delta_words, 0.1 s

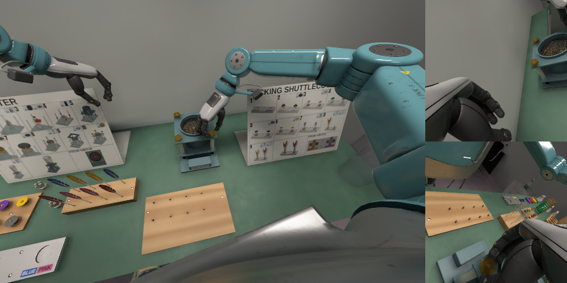R -3 375 333, 0 100 0, -81 0 -58, 29, tips 15 25 124, 21 69 126, 4 69 125. L -358 282 384, 0 100 0, -57 0 -82, 19, tips 15 -30 125, 21 -64 126, 4 -64 125. Base. Head -19 53. Camera 535, 0 80 60, 100 0 0

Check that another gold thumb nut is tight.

R up 13 cw 2 close 1t500500500i500501500m500500501 L right 0 tipaway 0 open 1t500500500i500500500m500500500 B500500500 E501500
